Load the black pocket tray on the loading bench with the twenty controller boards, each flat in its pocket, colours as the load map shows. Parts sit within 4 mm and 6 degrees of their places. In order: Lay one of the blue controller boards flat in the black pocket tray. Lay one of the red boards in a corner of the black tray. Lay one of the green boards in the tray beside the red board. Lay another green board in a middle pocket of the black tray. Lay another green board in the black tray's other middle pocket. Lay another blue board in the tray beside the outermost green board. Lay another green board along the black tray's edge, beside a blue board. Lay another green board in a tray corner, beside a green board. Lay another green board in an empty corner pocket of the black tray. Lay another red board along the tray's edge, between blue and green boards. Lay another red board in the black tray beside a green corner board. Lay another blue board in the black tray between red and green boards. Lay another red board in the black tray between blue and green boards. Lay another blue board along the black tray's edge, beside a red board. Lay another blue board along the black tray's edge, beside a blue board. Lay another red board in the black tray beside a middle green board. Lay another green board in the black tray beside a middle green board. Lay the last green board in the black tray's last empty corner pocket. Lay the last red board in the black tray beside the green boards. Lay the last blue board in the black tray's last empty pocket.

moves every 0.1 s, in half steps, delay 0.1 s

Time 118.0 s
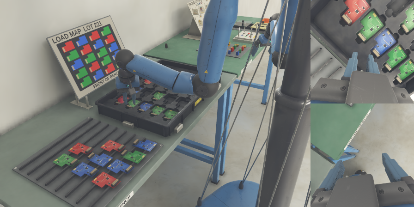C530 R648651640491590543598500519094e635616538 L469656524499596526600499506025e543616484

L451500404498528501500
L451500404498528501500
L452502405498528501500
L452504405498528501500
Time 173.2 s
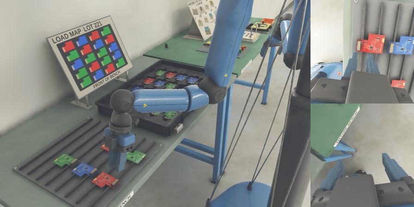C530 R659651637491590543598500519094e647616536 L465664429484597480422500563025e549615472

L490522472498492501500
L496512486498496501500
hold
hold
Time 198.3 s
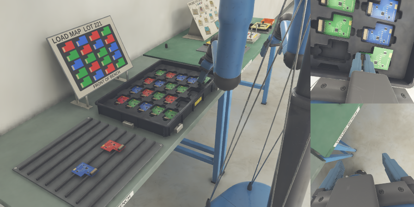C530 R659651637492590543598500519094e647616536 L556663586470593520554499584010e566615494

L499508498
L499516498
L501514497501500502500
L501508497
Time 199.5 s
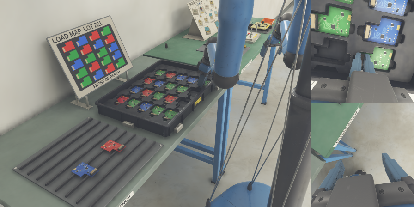C530 R659652637492590543598500519094e647616536 L556669585478597514554500584014e565615497

hold
hold
hold
L500486500
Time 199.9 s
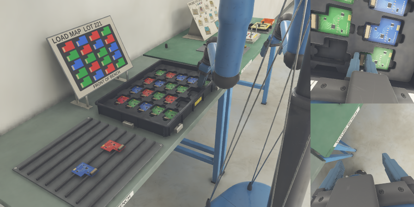C530 R659651637491590543598500519094e647616536 L556669585478596514554500584017e565615497

L498468496500500500508
L486454482500494500500
L471448463500486500500
L450458441498478501500
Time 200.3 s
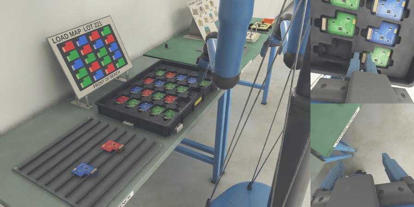C530 R659652637491590543598500519094e647616536 L554663584478596514552500585017e565615496

L436472423498470501500
L430488415500466500500
L429498413500466500500
L429500413498468501500
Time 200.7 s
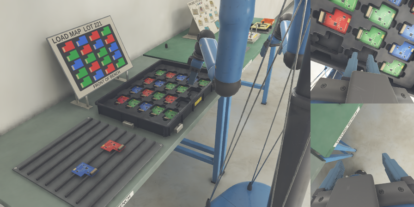C530 R659652637491590543598500519094e647616536 L540656566475597508531500595025e564616485

L429500413498468501500
L429502413500466500500
L429502413500466500500
L429500413499466503500
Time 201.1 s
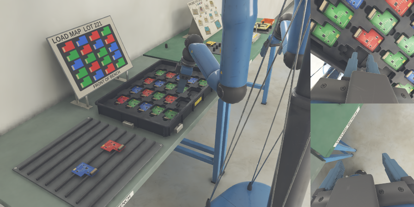C530 R659652637491590543598500519094e647616536 L524656546475597502506499600025e566616473

L429500413499466503500
L429500413498466501500
L428500411498466501500
L428502411498466501500
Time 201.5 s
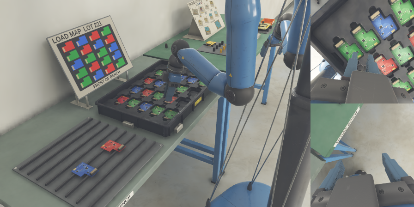C530 R659651637491590543598500519094e647616536 L509656527475597495481500598025e571616468

L429502413499466503500
L429500413499466503500
L431500412498466501500
L431500412498466501500
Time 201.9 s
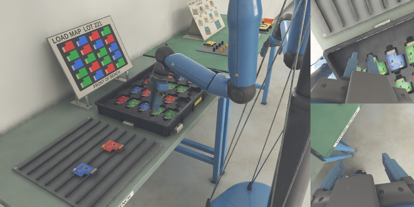C530 R659652637491590543598500519094e647616536 L496656510477597490459500591025e574616472

L429500413498466501500
L429500413498466501500
L429504413498466501500
L432512414498468501500
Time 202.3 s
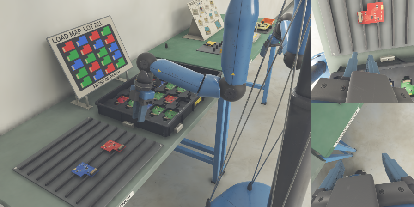C530 R659652637491590543598500519094e647616536 L479656489481597483435500576025e567617477

L436524419498468501500
L446536432499472503500
L458542449499480503500
L472538466498488501500
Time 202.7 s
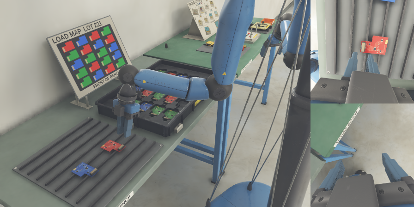C530 R659651637491590543598500519094e647616536 L466662472485597479420500560025e555616479

L483530481500492500500
L492516492
hold
hold
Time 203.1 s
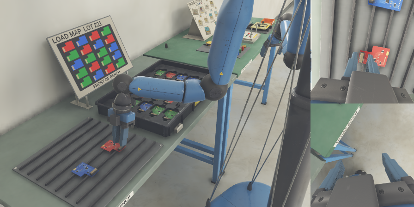C530 R659651637492590543598500519094e647616536 L463668469486597479417500556025e551616478

L500512500
L500526500
L500524500
L500514500
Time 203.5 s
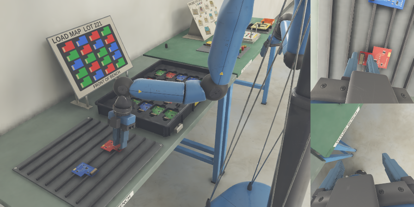C530 R659651637491590543598500519094e647616536 L463671469486597479417500556025e551616478

hold
hold
L500498500500502500475
hold
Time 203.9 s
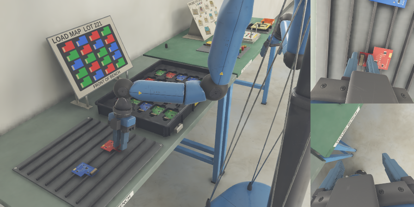C530 R659651637492590543598500519094e647616536 L463672469486597479417500556025e551616478

hold
hold
hold
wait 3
L502484499
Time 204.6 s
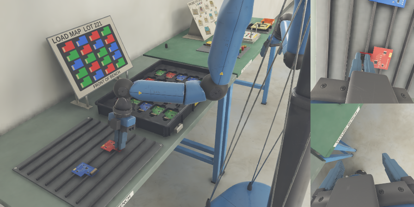C530 R659651637492590543598500519094e647616536 L463672469486597479417500556010e551616478

L503468501
L509450511498504501500
L519438524498512501500
L537442545498522501500
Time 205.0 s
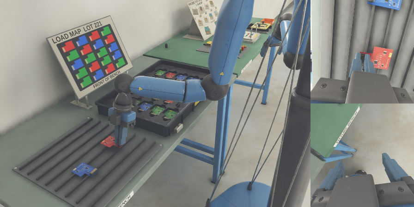C530 R659651637492590543598500519094e647616536 L464666470485597479418500557010e552616479

L552452563498530501500
L559470570499534503500
L561484574501536502500
L561494574500538500500
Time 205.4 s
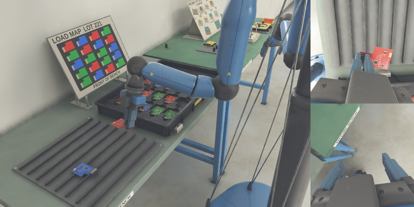C530 R659652637492590543598500519094e647616536 L474655482479596481432500573010e563617478

L561500574498538501500
L561502574499536503500
L562502576501536502500
L562502577501536502500
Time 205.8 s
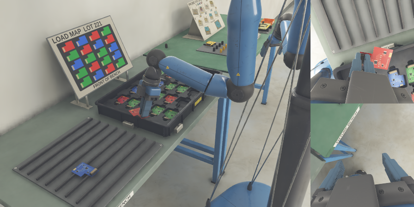C530 R659651637492590543598500519094e647616536 L487654499473595486455500589010e574616473

L562500577501536502500
L562500576503538501500
L562502576503538501500
L563502575501536502500
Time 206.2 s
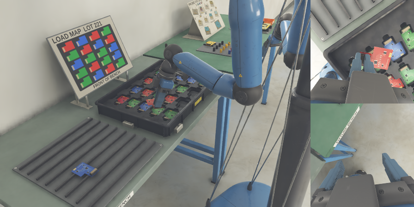C530 R659652637492590543598500519094e647616536 L501654515469595494481500598010e577615466

L564500577501536502500
L564500577501538502500
L564502577503538501500
L564502577502536499500
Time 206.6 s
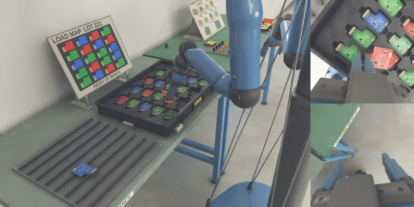C530 R659651637492590543598500519094e647616536 L515654532466594503509500600010e573615462

L566502576502536499500
L566506576503538501500
L563514575503536501500
L555526565503532501500
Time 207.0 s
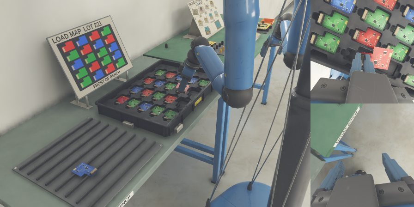C530 R659651637492590543598500519094e647616536 L529655548467594513536499593010e568616465

L545536552501526502500
L531534535500516500500
L518528521502510499500
L508516509
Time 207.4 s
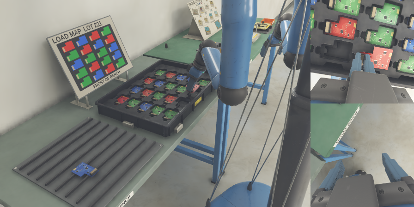C530 R659652637492590543598500519094e647616536 L539661560469593519552500585010e565616469

hold
hold
hold
L500508500
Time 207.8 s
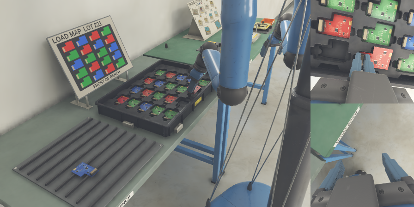C530 R659651637492590543598500519094e647616536 L540663561470593521554499584010e565616469

L500514500497500499500
L501514497
L501508497
L503506497
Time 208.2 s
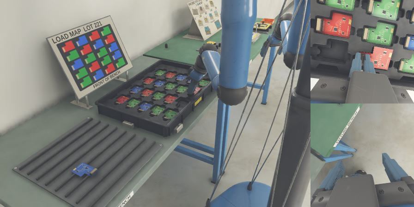C530 R659652637492590543598500519094e647616536 L540666561470593520554499584010e565616470

L505506498
L502510499493500490500
L496514502486502482510
L496510502488502488507
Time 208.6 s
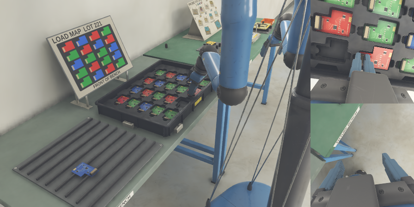C530 R659651637492590543598500519094e647616536 L540667561473595518554499584010e565616471

hold
hold
hold
hold
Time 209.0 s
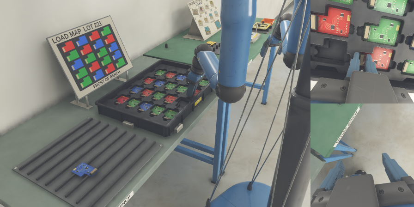C530 R659652637492590543598500519094e647616536 L540669561479597513555501584017e565617474

L500500500
hold
hold
hold
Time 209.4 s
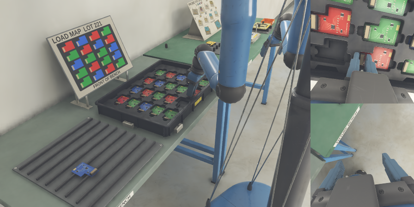C530 R659652637492590543598500519094e647616536 L540669561478597514555500584017e565617474

hold
L500484500
L498468496500498500508
L486456482500492500500
L471450465500488500500
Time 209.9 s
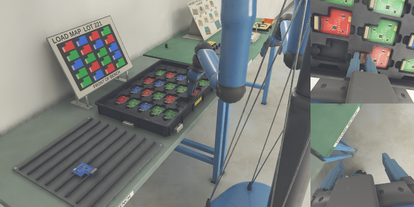C530 R659651637492590543598500519094e647616536 L540665560478597514554500584017e565617474

L454460444500480500500
L439474426500472500500
L433488418498470501500
L433496416498470501500
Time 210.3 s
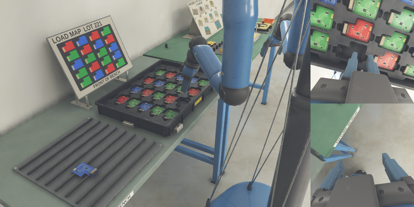C530 R659652637491590543598500519094e647616536 L530657549477597511541500591025e567616468

L433500416498470501500
L433500416499470503500
L433500416501468502500
L431500417500468500500
